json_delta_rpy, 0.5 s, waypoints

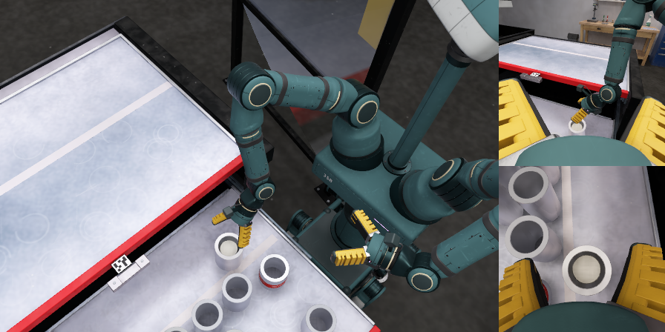R 512 -212 857, 65 2 -76, 7 -100 3, 77. L 419 72 1202, 31 -95 -7, -95 -30 -10, 87. Camera 916 215 2230, -38 -35 -85, -73 68 5

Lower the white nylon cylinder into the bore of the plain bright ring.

{"right": {"position": {"x": 0.3, "y": 0.4, "z": 3.1}, "grip": 0.87}, "left": {"position": {"x": 0.1, "y": 0.1, "z": -0.1}}}
